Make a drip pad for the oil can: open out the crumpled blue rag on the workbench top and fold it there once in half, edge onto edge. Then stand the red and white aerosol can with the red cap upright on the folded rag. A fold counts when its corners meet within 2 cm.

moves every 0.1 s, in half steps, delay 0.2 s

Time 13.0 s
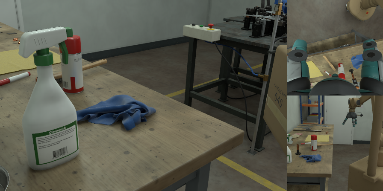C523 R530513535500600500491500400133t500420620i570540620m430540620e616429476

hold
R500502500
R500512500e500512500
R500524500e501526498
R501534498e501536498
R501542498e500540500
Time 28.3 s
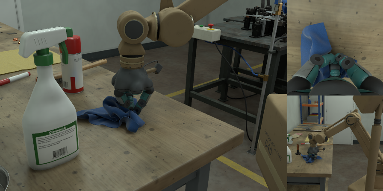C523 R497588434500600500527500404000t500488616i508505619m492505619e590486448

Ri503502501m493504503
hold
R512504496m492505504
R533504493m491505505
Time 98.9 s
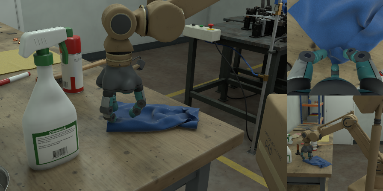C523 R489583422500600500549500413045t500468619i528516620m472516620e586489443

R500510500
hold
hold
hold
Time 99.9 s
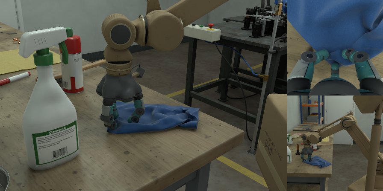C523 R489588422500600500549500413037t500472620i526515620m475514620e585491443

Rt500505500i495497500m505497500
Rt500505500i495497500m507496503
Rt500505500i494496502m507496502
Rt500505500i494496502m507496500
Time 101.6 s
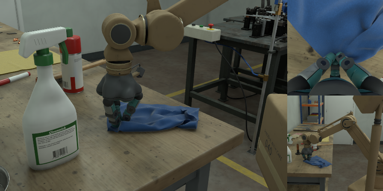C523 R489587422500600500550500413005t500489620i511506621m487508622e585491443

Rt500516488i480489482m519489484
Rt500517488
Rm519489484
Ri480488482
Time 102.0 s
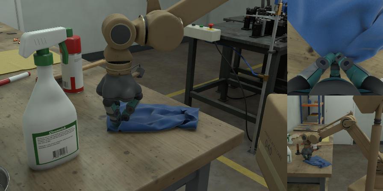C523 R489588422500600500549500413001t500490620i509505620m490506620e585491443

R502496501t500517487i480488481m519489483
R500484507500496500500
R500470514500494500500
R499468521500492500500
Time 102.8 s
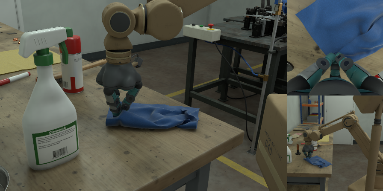C523 R489581427500600500554500416001t500490619i509505620m489506621e587489445

R495496537500494500500
R494502536500492500500
R495508537500492500500
R494510539500492500500
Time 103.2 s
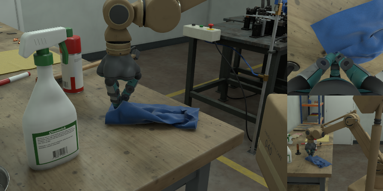C523 R488579434500600500559500419001t500490619i509505620m489506621e588488448

R494510536500494500500t500518487
R496506521500496500500
hold
Rt500518486i480488480m520488482
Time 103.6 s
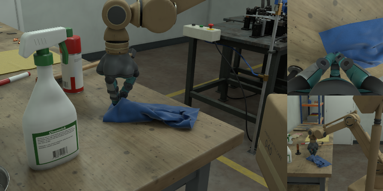C523 R487581443500600500563500423001t500490619i509505620m489506621e586489451

hold
hold
hold
hold
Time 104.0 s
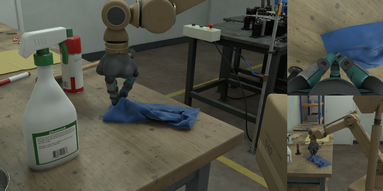C523 R486581443500600500564500423001t500490619i509505620m489506621e586489451

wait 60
R501504513
R503508525
R502512530
R502514527
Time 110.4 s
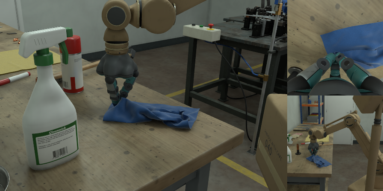C523 R486582444500600500564500423001t500490619i509505620m489506621e586489452

R500518522
R501520517
R501514510
R501504503
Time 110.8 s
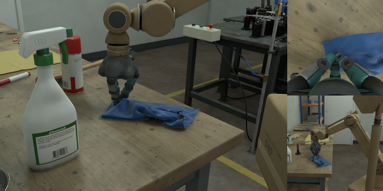C523 R487585450500600500564500423001t500490619i509505620m489506621e585489454

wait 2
Rt500517487i480489481
Rt500507495i489493490m512493490
Rt500494499i504503498m496502498
Rt500481500i515509500m485509500
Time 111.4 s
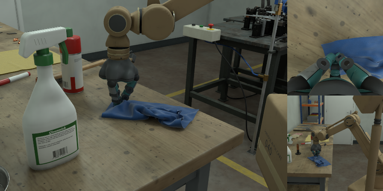C523 R487587451500600500564500423001t500490619i509505620m489506621e584490454

Rt500479500i518511501m481511500
Ri516509501m485509500
Rt500493500i509505500m492504499
Ri503502500m498501500
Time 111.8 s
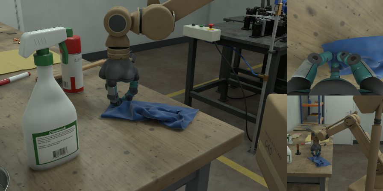C523 R487587451500600500564500423023t500477619i518510619m481511620e584490454

hold
hold
R502478501
R502456501
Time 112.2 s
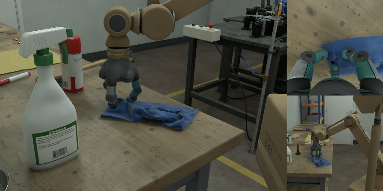C523 R487587451500600500564500423040t500470619i526515620m474515620e584490454

R503448499
R500452500
R500470500
hold
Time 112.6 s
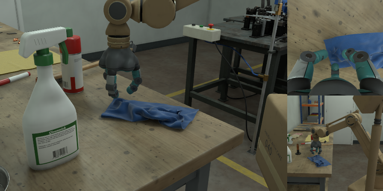C523 R487578451500600500564500423040t500470619i526515620m474515620e587488454

hold
hold
R514506478503488499500
R529510454504474500500
R536510447506470499500
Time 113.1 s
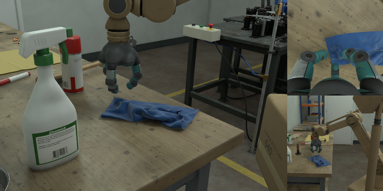C523 R487576451500600500564500423040t500470619i526515620m474515620e588486454

R533510452506472499500
R518508471503484499500
hold
hold
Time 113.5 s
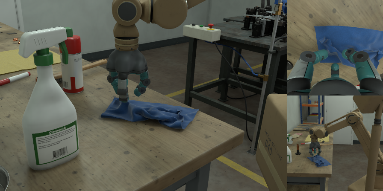C523 R494578441500600504578502438040t500470619i526515620m474515620e592484450

hold
R501524498
R502548501
R500548500
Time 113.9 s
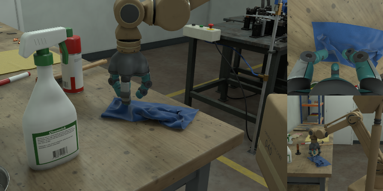C523 R494579440500600504579502439040t500470619i526515620m474515620e592484450

R500532500
R500516500
hold
hold
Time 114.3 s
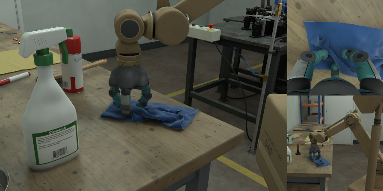C523 R494588440500600504579502439040t500470619i526515620m474515620e588487449

R495502504t500498500i502501500m497502500
R489502507t500494500i505503499m493504500
R486502508t500489500i508505500m489506500
R486502508t500485500i512507500m485509501
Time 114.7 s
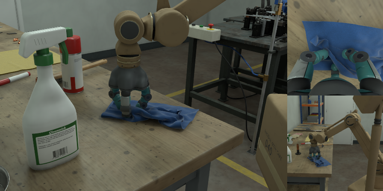C523 R494588440500600504579502439039t500470619i526515620m475515619e588487449

R487500509t500482499i511507500m482510500
R487500509t500482499i512507500m480512499
R486502508t500489500i511506500m479512498
R486502508500500500500t500493501i510506500m478512497
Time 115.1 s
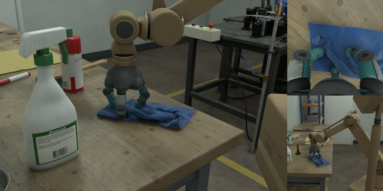C523 R491588442500600504579502439064t500456619i536521619m465520618e586489450

R486502508t500494501i510506500m479512497
R487500506500500500500t500492500i511506500m480511496
R487500506t500490500i511506500m483510496
R487500506t500489500i511506500m493504500
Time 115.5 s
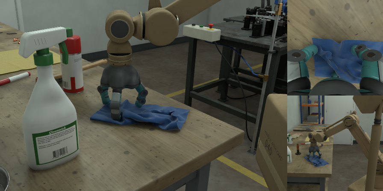C523 R488588444501600503579502439097t500443619i547527620m443533617e584490450

R486498508t500490500i510506500m503498504
R486498508m508495505
R487498509i503502499
R489498507
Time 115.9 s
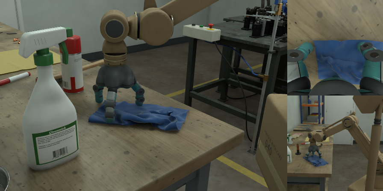C523 R485588445501600503579501439125t500431620i559534620m430541615e582492451

Rm504498502
R499500502
Rm503498502
R500500500500500500500
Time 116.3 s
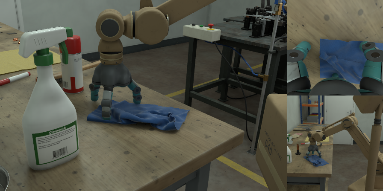C523 R483588446501600503579501439125t500428619i562536619m436537619e581493451

R500496500t500502500i498499500m504498501
R502474501t500506500i494497500m506497500
R507452500t500509500i492495500m508496500
R521446497499500502500t500510500i490494500m509495499
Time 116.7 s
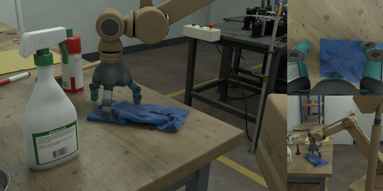C523 R483588446501600503580501439123t500428619i562536619m437536620e581493452

R534452495497500501500t500511500i490494501m509495500
R548458495496500500500t500511500i490494500m510494500
R553464495t500505500i495497500m505497500
R535478496497500501500t500505500i496498500m504498500
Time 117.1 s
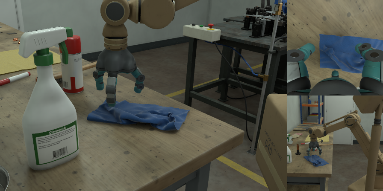C523 R487577446500600502579501439101t500439620i552530619m447531619e588487452

Rt500502500i498499500m502499500
Rt500507499i491495499m509495499
Rt500501500i499499500m502499500
R504498500500502500500t500504500i495497500m505497500
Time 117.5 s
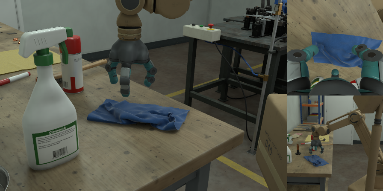C523 R494572445500600500579500439088t500446620i547527619m452528620e595482452

R519502493500514500500i499499500m501499500
R535504482500526500500t500506500i496497500m504498500
R541506476500532500500t500508500i494496500m506496500
R543506477500532500500t500510500i491495500m509495500
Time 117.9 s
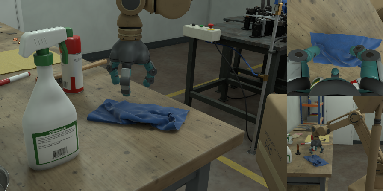C523 R496573444500600500577500436078t500450619i542524619m457525619e596481452

R542506479501532498500t500511500i490494500m510494500
R542506479501532498500t500512500i490494500m510494500
R542506479500532500500t500503499i497498499m503498499
R542506479500532500500t500508497i490494496m510494496
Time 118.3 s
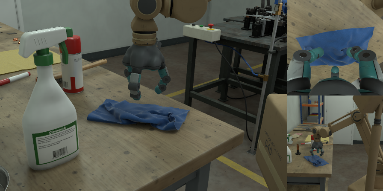C523 R505574439500600500559500419060t500460620i535520619m464521620e602478451

R542506479498532499500t500502500i499499500m502499500
R542508479498532499500t500502501i498499501m502499501
R542506479500532500500t500499501i500500501m500500501
R539506480500530500500t500506497i491495496m509495496
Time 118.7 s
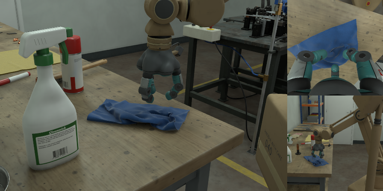C523 R514576434500600500537500407042t500469618i527515618m472516618e608475450

R524504489500518500500t500501500i500500501m501499500
R507502497t500503499i496498498m504498498
R500500500t500497502i503502502m497502502
Rt500498501
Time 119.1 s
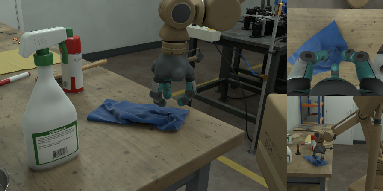C523 R522577430499600500517500401036t500471618i524514617m476514617e612473449

R500502500
R500524500i502501501
R500546500
R500544500
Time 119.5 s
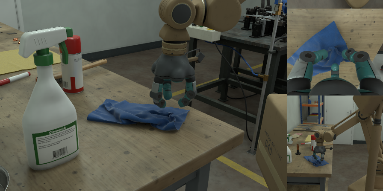C523 R522578430500600500517500401041t500469619i526515619m473515619e612473449

R500530500
R502514501
hold
R500500500
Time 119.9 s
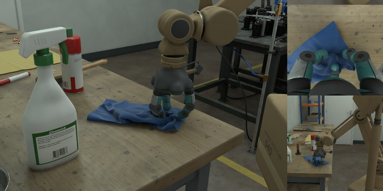C523 R522586430500600500517500401042t500469619i527516620m473516619e607475448

hold
Rt500501500i499499500m501499500
Rt500504500i496498500m504498500
hold
Rt500504500i496497500m504498500
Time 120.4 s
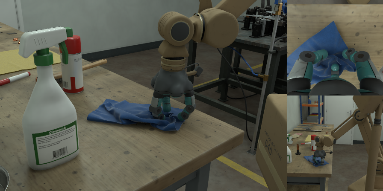C523 R522587430500600500517500401042t500469619i527516620m473516619e607475448

Rt500504500i495497500m504498500
Rt500504500m504498500
Rt500504500i495497500m504498500
Rt500504500i494496503m504497500
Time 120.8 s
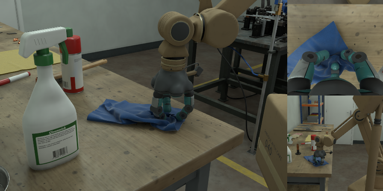C523 R522587430500600500517500401033t500473619i523513620m477513620e607475448

Rt500505500i494496502m505497502
Rt500505500i493496500m506497503
Rt500505500i493496497m507496501
Rt500505500i495497498
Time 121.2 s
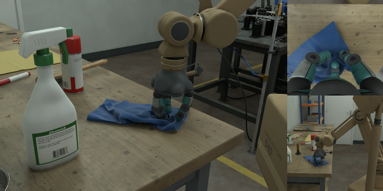C523 R522587430500600500517500401023t500478619i519511624m481511620e607475448

Rt500505500m506497497
Rt500505500
Rt500505500
Rt500505499
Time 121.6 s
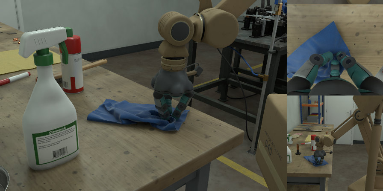C523 R522587430500600500517500401010t500484620i513507622m486508622e607475448

Rt500505498i503502501
Rt500504498
Rm498501501
Rt500503499m497502502
